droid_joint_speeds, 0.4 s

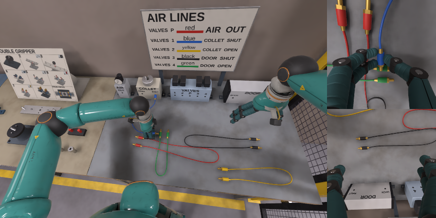R joints -36 147 35 87 -44 73 108, 446 -353 213, 0 0 -100, 0 100 0, 126, tips 0 -75 146, 12 74 147, -12 74 147. L joints 84 40 -74 97 -94 84 72, 437 48 32, -1 -5 -100, 100 -3 -1, 8, tips 0 11 146, 12 -14 147, -12 -13 147. Torso joints 487. Base. Camera 149 -104 732, 51 14 -85, 13 -99 -8

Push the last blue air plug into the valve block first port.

[0.00, 0.01, 0.00, -0.01, 0.00, 0.00, 0.00, 0.00, 0.000, 0.000, 0.000, 0.000, 0.000, 0.000, 0.000, 0.000, 0.000, 0.00, -0.02, 0.00, 0.00, 0.00, 0.00, 0.02, 1.00, 0.000, 0.000, 0.000, 0.000, 0.000, 0.000, 0.000, 0.000, 0.000, 0.000, 0.004, 0.006, 0.000]
